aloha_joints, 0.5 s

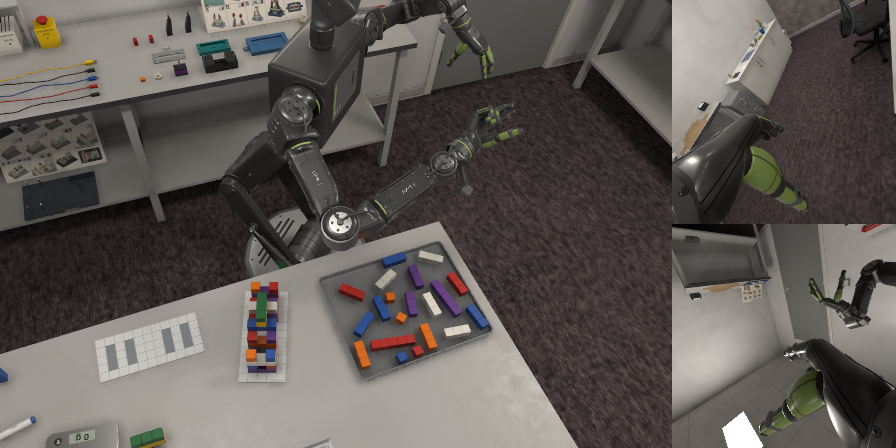R joints 70 41 -67 106 1 6 -46, 556 3 519, 72 43 54, -32 90 -30, 96, tips 15 -12 123, 23 106 124, 6 106 125, -10 40 66, -21 39 60. L joints 19 71 13 134 73 -98 38, 368 345 366, 0 0 -100, -100 0 0, 96, tips 15 12 123, 21 -106 124, 4 -106 125, -13 -107 122, -28 -104 102. Torso joints 445. Base. Camera 542 -1142 1469, -21 55 -81, 90 42 6
[0.339, 1.244, 0.225, 2.335, 1.279, -1.715, 0.657, 1.00, 0.015, 0.012, 0.123, 0.021, -0.106, 0.124, 0.004, -0.106, 0.125, -0.013, -0.107, 0.122, -0.028, -0.104, 0.102, 1.223, 0.720, -1.164, 1.850, 0.011, 0.110, -0.810, 1.00, 0.015, -0.012, 0.123, 0.023, 0.106, 0.124, 0.006, 0.106, 0.125, -0.010, 0.040, 0.066, -0.021, 0.039, 0.060, 0.445, 0.000, 0.000, 0.000]

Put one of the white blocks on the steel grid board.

[0.336, 1.243, 0.227, 2.334, 1.278, -1.715, 0.655, 1.00, 0.015, 0.012, 0.123, 0.021, -0.106, 0.124, 0.004, -0.106, 0.125, -0.013, -0.107, 0.122, -0.028, -0.104, 0.102, 0.949, 0.878, -1.060, 1.862, 0.618, -0.496, -0.555, 1.00, 0.015, -0.012, 0.123, 0.023, 0.106, 0.124, 0.006, 0.106, 0.125, -0.010, 0.040, 0.066, -0.021, 0.038, 0.059, 0.445, 0.000, 0.000, 0.000]
